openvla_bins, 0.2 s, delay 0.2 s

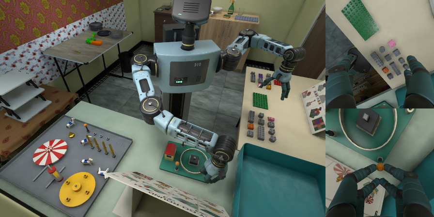R 207 292 733, -1 71 70, 98 -15 16, 11, tips 18 -13 130, 19 15 130, -19 6 131, -19 -6 131. L 637 -102 983, -1 73 68, 54 58 -61, 112, tips 19 66 131, 19 -66 131, -19 -66 131, -19 66 131. Base. Camera 1575, 1 -73 -69

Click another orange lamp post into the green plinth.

128 128 128 128 128 128 50 128 123 128 128 133 128 128 135 128 128 120 128 128 128 128 128 128 128 255 128 128 128 128 128 128 128 128 128 128 128 128 128 128 128
